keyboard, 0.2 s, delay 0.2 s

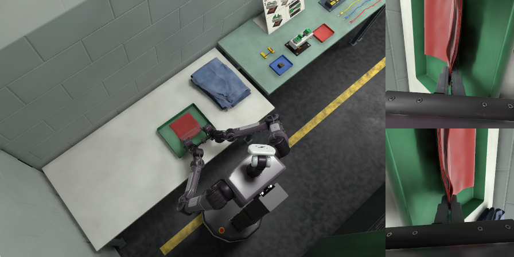R 88 2140 830, -52 66 54, -42 -75 51, 4. L -35 2142 737, -40 66 63, 39 75 -53, 4. Base. Camera 2206, 1 93 36, 100 -1 0

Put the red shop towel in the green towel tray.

R> k1 x4 L> x4
